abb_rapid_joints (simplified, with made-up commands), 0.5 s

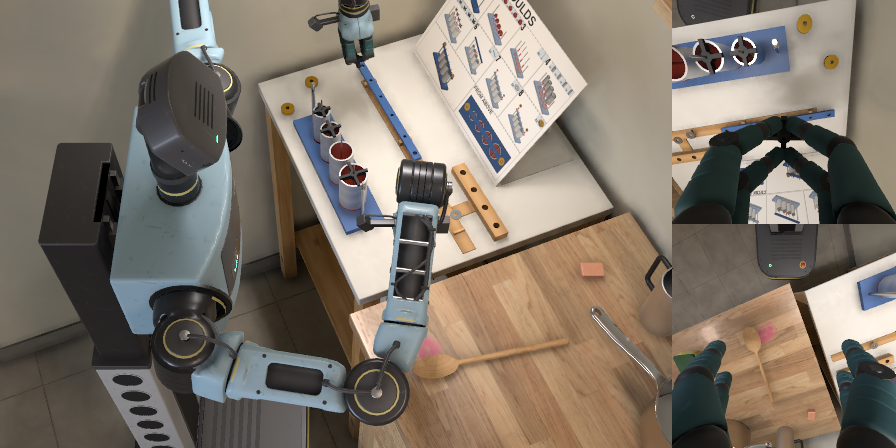R joints 85 17 -65 100 89 -114 -8, 411 -18 268, 0 0 -100, 0 100 0, 112, tips 19 -66 131, 19 66 131, -19 66 131, -19 -66 131. L joints 72 109 -70 114 -85 88 109, 334 505 197, 6 3 -100, -22 98 1, 1, tips 18 9 131, 19 -9 130, -19 -6 131, -19 6 130. Torso joints 773. Base. Camera 277 -747 1550, 1 53 -85, 100 -1 0
T_ROB_R: MoveAbsJ [84.8,16.9,-65.5,99.8,88.8,-113.6,-8.5], v10, fine, tool0;
T_ROB_R: g_MoveTo 111.7;
T_ROB_R: Set_thumb [18.6,-65.8,131.2];
T_ROB_R: Set_index [18.6,65.7,131.2];
T_ROB_R: Set_middle [-18.6,65.7,131.2];
T_ROB_R: Set_ring [-18.6,-65.7,131.2];
T_ROB_L: MoveAbsJ [72.3,108.6,-69.6,114.0,-85.4,87.8,109.3], v10, fine, tool0;
T_ROB_L: g_MoveTo 1.3;
T_ROB_L: Set_thumb [18.3,8.6,130.8];
T_ROB_L: Set_index [18.6,-8.8,130.5];
T_ROB_L: Set_middle [-18.6,-5.9,130.6];
T_ROB_L: Set_ring [-18.6,5.9,130.4];
Set_torso [772.8];
Set_base [0.0,0.0,0.0];

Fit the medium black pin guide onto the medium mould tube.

T_ROB_R: MoveAbsJ [84.8,16.8,-65.5,99.8,88.7,-113.5,-8.5], v10, fine, tool0;
T_ROB_L: MoveAbsJ [71.8,105.9,-69.6,137.1,-83.6,85.3,68.6], v300, fine, tool0;
T_ROB_L: g_MoveTo 0.0;
T_ROB_L: Set_thumb [18.3,2.2,128.1];
T_ROB_L: Set_index [18.6,1.0,125.9];
T_ROB_L: Set_middle [-18.6,2.5,126.7];
T_ROB_L: Set_ring [-18.6,-2.0,127.3];
Set_base [0.0,-0.1,0.0];
